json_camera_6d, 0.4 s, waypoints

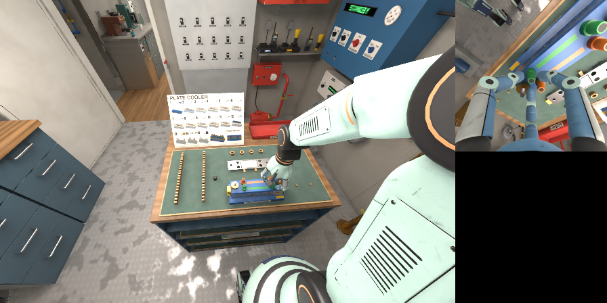R 189 125 619, 0 66 75, -38 -69 61, 28, tips 0 -22 147, 19 11 147, -19 11 146. Base. Head -5 49. Camera 680, 0 -66 -75
{"arm": {"position": [0.189, 0.125, 0.619], "rotation": [-0.924, 0.290, -0.250, -0.383, -0.692, 0.612], "gripper": 0.028, "thumb": [0.000, -0.022, 0.147], "index": [0.019, 0.011, 0.147], "middle": [-0.019, 0.011, 0.146]}, "base": [0.000, 0.000, 0.000], "head": [-0.080, 0.849]}

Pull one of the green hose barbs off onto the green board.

{"arm": {"position": [0.189, 0.134, 0.630], "rotation": [-0.924, 0.290, -0.250, -0.383, -0.693, 0.611], "gripper": 0.028, "thumb": [0.000, -0.022, 0.147], "index": [0.019, 0.011, 0.147], "middle": [-0.020, 0.011, 0.147]}, "base": [0.000, 0.000, 0.000], "head": [-0.080, 0.849]}
